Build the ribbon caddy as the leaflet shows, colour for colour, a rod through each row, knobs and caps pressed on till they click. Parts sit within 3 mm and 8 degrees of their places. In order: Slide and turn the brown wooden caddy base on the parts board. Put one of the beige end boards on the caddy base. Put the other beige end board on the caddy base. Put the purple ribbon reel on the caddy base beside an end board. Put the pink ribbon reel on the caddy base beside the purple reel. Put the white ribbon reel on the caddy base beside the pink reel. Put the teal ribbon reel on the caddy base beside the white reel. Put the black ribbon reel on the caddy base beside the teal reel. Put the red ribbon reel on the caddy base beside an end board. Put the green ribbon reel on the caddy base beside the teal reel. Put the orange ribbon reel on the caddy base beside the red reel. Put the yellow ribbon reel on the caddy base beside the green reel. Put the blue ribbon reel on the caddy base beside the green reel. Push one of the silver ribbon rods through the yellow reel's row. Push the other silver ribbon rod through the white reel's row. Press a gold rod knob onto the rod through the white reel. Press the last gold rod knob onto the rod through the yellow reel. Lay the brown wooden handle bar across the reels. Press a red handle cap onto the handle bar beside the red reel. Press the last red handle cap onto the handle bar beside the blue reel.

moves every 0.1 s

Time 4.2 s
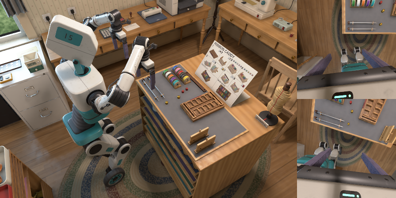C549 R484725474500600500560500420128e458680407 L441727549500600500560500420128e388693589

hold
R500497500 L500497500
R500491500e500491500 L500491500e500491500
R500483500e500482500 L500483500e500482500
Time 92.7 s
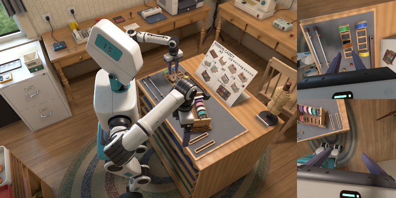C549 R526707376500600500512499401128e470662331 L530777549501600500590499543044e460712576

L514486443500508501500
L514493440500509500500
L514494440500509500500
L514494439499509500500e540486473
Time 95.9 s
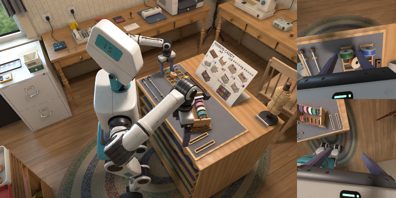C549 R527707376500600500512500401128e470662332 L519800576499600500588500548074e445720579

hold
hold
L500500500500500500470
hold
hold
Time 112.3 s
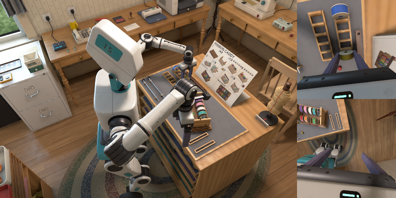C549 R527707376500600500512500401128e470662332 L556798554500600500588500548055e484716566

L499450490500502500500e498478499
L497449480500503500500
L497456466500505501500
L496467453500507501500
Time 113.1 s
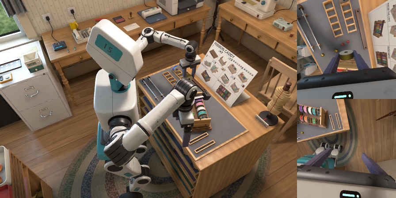C549 R526707376500600500512499401128e470662332 L554768520501600501595499532055e490701559

L495489440499508501500
L495489440500508501500e522488470
L495489440500509500500e520486468
L494491441499509500500
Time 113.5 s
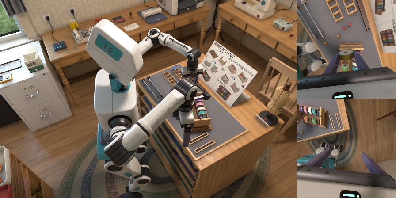C549 R527707376500600499512499401128e470662332 L553763493500600501598500519055e500696546

L494502444499508500500
L495517448499507500500
L497536464499505500500
L498551482499503500500e511521490
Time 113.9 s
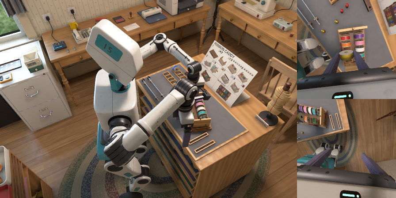C549 R527707376500600500512500401128e470662332 L551770472500600501600500509055e509699533

L498553494e507521497
L499543498
L500524499
hold
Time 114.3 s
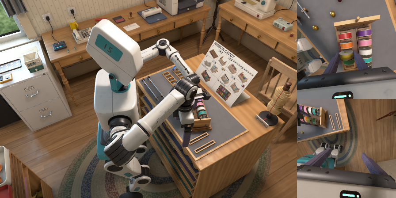C549 R527707376500600500512500401128e470663332 L551789470500600500600500508055e512706532

L500500500
hold
hold
L503505500
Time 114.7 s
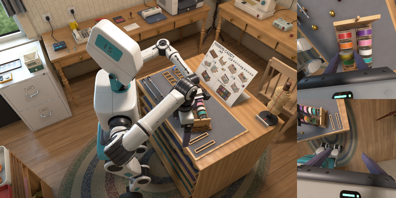C549 R527707376500600500512500401128e470662332 L551789470500600500600500508055e512706532

L505510499
L504513499
L503513500500500499515
L502508500500500499512
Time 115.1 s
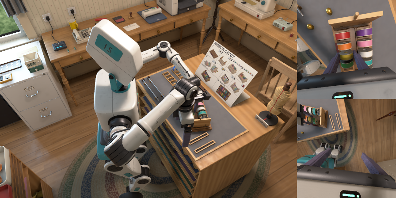C549 R527707376500600500512500401128e470663332 L553794470500600500600500508055e513709531

hold
hold
hold
hold
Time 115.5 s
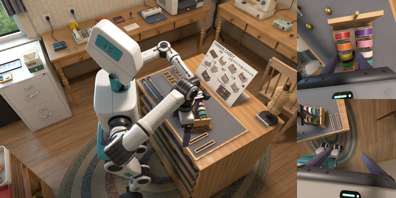C549 R527707376500600500512500401128e470663332 L553794470500600500600499508067e513710531

hold
hold
L500481500
L500460501
L499446505500499500500e492473505
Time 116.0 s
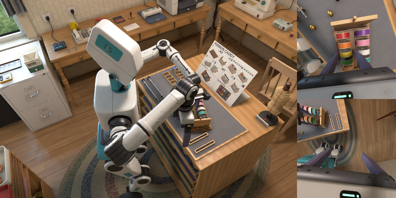C549 R527707376500600500512500401128e470662332 L553786470501600500600499508067e512706532

L498444514500498501507e489472509
L498456532500497501500e483480524
L497475550500495500500e478490536
L496494560500494500500
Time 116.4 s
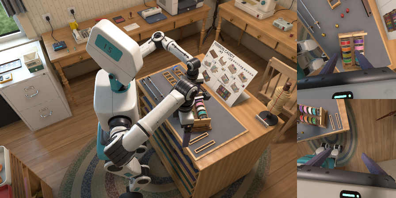C549 R527707376500600500512500401128e470662331 L552768480501600500599500511072e504697542

L496506563501494501500
L495512563501494501500
L495513562501494500500
L495512563500494500500e469509531
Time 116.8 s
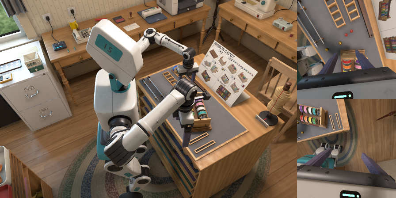C549 R527707376500600500512500401128e470662331 L548771510501600500598499522074e491702559

L497512565500493500500e469508527
L497511563501493500500
L495512562501494501500
L495510561501494501500
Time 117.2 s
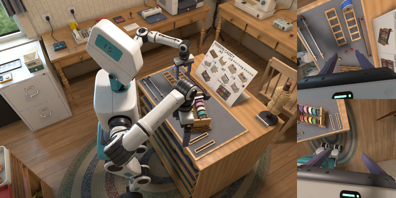C549 R527707376500600500512500401128e470662331 L546776535501600500595500530074e477707569

L495508562501493500500
L495508562501494500500e478507511
L496509563501494500500e482506508
L496509562500494500500e488504505
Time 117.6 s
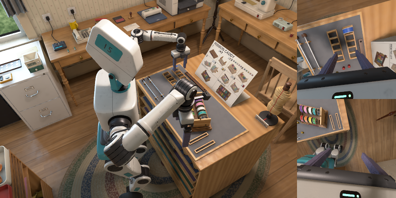C549 R526707376500600500512500401128e470663331 L542780566500600500592500540074e468711574

L495512559500494500500
L497517546501495499500
L498521530502497500500
L500514515
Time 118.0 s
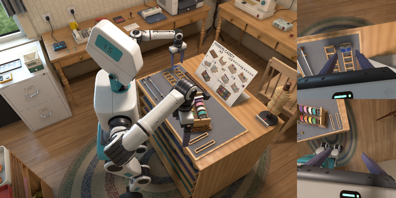C549 R526707376500600500512500401128e470663332 L540787586500600500589500546074e466714574

L500505504
hold
hold
L499512499500499499500
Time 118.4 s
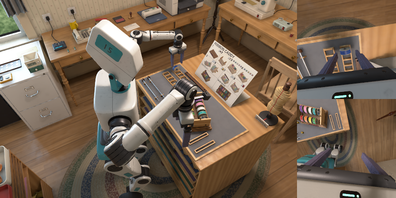C549 R526707376500600500512500401128e470663332 L540789587500600501589500547074e466714574

L498524498
L497529497499499500500
L498526498
L499515499
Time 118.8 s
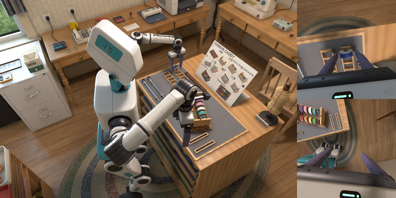C549 R527707376500600500512500401128e470663332 L539800586500600500588500548074e466717575

L500504499
hold
L500500500500500500470
hold
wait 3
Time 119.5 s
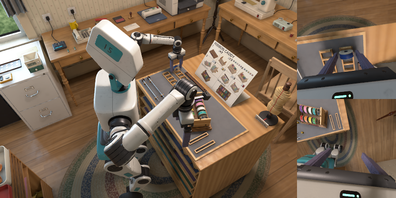C549 R527707376500600500512500401128e470663332 L539801586500600500588500548074e466718575

hold
hold
hold
hold
hold
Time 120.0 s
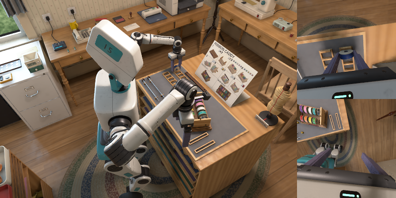C549 R527707376500600500512500401128e470663332 L539801586500600500588500548055e466718575

L500481498
L501462495e495488501
L501453483500502500500e497484500
L500455469500503501500
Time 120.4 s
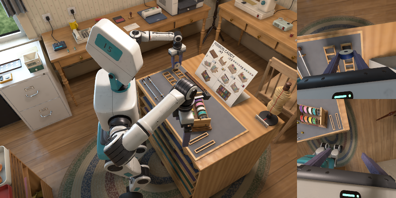C549 R527707376500600500512500401128e470662331 L539787582501600500588499547055e465713575

L501467454500504501500
L503480444500505500500
L503488440500506501500
L504490438499506501500e519490491
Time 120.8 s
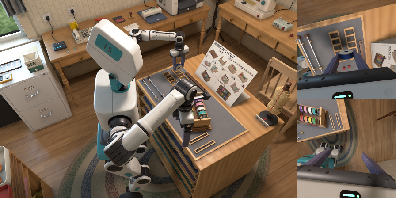C549 R526707376500600500512500401128e470662332 L541777560501600501592499540055e467710574

L505492438499505500500e521488489
L507492438499505500500e524488486
L506493438499506500500
L505494439499506500500
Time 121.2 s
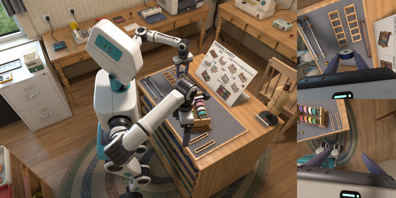C549 R527707376500600500512499401128e470662332 L545773533500600501595499532055e478705568

L504494439499505500500
L503493438499505500500e530490474
L504492437499506500500e531488469
L505492438499506500500e531489465
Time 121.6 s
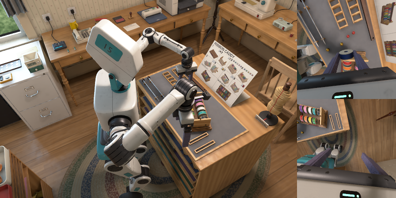C549 R527707376500600499512499401128e470662332 L547770505500600500597500524055e492700556

L505492438500505500500e529490462
L505492438500505499500e527491459
L505492438499505499500e525493456
L505493439499506500500e523495453
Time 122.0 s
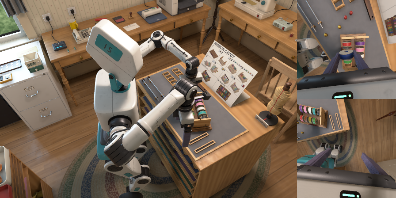C549 R527707376500600499512499401128e470662332 L550767478500600500599500517055e506696538

L505498439499506500500e520498451
L505506441499505499500e517502451
L504525454500504499500
L503542471500503499500
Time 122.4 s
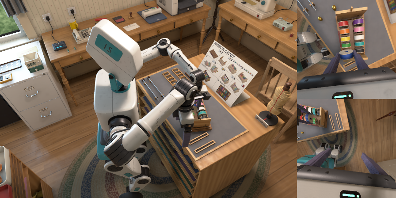C549 R526707376500600500512499401128e470662332 L553771454500600501600500509055e514698517

L502547487
L501540498
L500523501
L501508501
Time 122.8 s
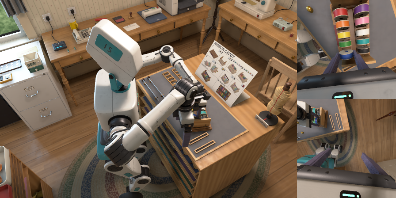C549 R527707376500600500512500401128e470662332 L553787450500600500600499508055e517707515

hold
L500500501
L500501501
L500507501
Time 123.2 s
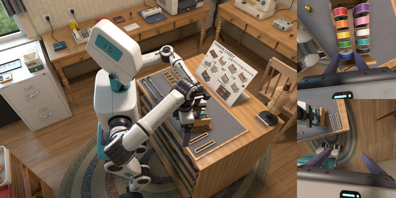C549 R527707376500600500512500401128e470662331 L554788451501600500600499508055e517707515

L500514500e501505499
L500518500499500501500e501506499
L500517500499500501514e501506499
L500510500500500500512e501507500
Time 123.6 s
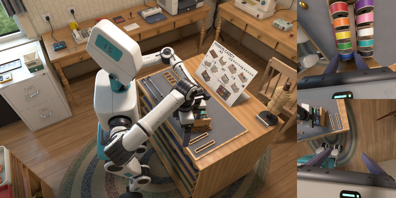C549 R527707376500600500512500401128e470663332 L554794451499600499600501508055e518710514

Le500503501
hold
hold
hold
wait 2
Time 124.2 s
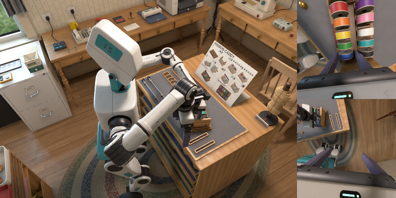C549 R527707376500600500512500401128e470663332 L554795451500600500600500508067e518710515

L500483502
L498465505500500500467
L491459517500499500500
L482465532500497500500e486476537
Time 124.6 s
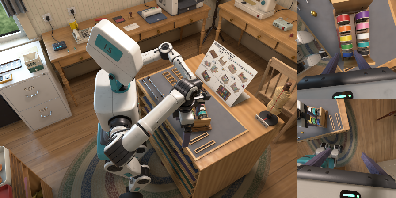C549 R527707376500600500512500401128e470663332 L551781456500600500600500509051e516704519

L475481544500495500500e482482547
L470497550500495501500e479494551
L469507553500495501500e475501552
L469510554500495501500e470503551
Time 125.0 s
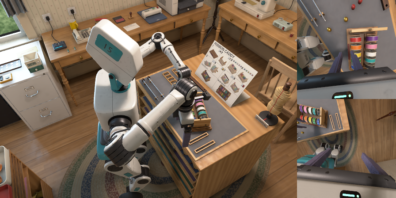C549 R527707376500600500512500401128e470662331 L537780477501600499599499517034e505700541

L469509553501495501500
L469509552501494502500
L470510553501494501500
L470510554501495501500
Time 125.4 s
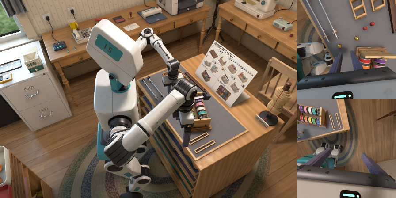C549 R527707376500600500512500401128e470663331 L523783500501600499597499525034e488703561

L469509553500495501500e447512537
L469509552500495501500
L469509551501495501500
L469510552501494501500
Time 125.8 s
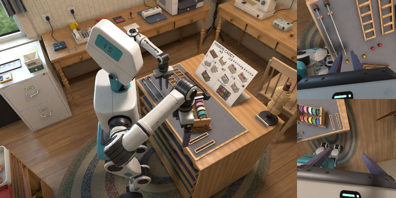C549 R527707376500600500512500401128e470662331 L509787522501600499595500532034e461711576

L470510552501494501500
L471510552501495501500
L471510552501495501500
L470510552501495501500
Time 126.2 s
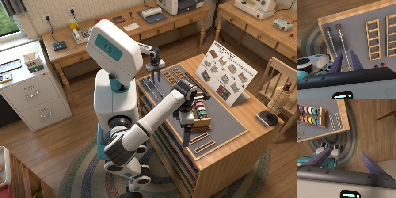C549 R527707376500600500512500401128e470662331 L498791541501600499592500539034e432723578

L471509553501495501500e445524488
L472508552501495501500e453522485
L475507545501495501500e463515486
L478506537502496501500e473509488
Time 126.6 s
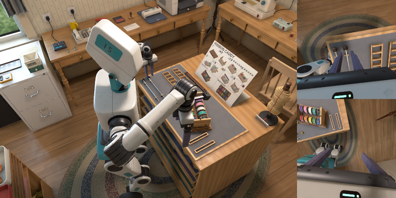C549 R526707376500600500512500401128e470662331 L484794563500600499589500546034e411732571

L487504522
L496501508
hold
hold
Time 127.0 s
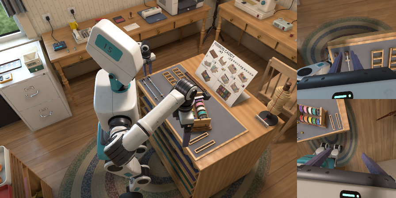C549 R527707376500600500512500401128e470662331 L481795567500600500588500547034e407733569

L501509500
L501518500500499500500
L501520500
L501518499
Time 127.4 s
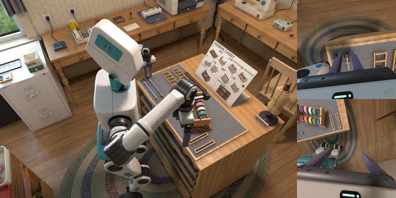C549 R527707376500600500512500401128e470662331 L482802567499600500588501548034e407732570

L501511499
hold
L500500500500500499500
L500500500500500499466
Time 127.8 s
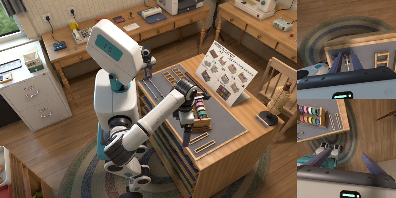C549 R527707376500600500512500401128e470662331 L482804567500600500588500548034e407732570

hold
hold
hold
hold
